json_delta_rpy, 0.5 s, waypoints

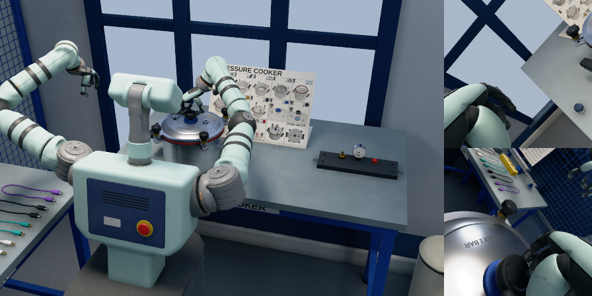R 578 47 1043, 0 1 -100, -35 94 1, 27, tips 14 12 91, 13 67 91, 6 37 62. L 475 382 1140, -1 0 -100, -100 0 1, 37, tips 13 -5 95, 13 -73 96, 6 -36 62. Base. Camera -988 -570 1924, 81 26 -52, 30 -96 -1

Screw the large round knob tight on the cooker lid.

{"right": {"position": {"x": 0.2, "y": -1.2, "z": 0.3}, "rotation": {"roll": -0.6, "pitch": -0.2, "yaw": -17.7}, "grip": 0.14, "thumb": {"thumb_x": -0.4, "thumb_y": 8.8, "thumb_z": -1.1}, "index": {"index_x": 0.9, "index_y": -8.7, "index_z": -2.0}, "middle": {"middle_x": 0.0, "middle_y": 0.0, "middle_z": -4.1}}, "left": {"position": {"x": -0.4, "y": -1.3, "z": 0.6}, "rotation": {"roll": 0.1, "pitch": 0.0, "yaw": 0.0}, "thumb": {"thumb_x": 0.2, "thumb_y": 0.6, "thumb_z": 0.4}, "index": {"index_x": 0.0, "index_y": 0.0, "index_z": -0.1}, "middle": {"middle_x": 0.0, "middle_y": -0.1, "middle_z": -0.6}}}
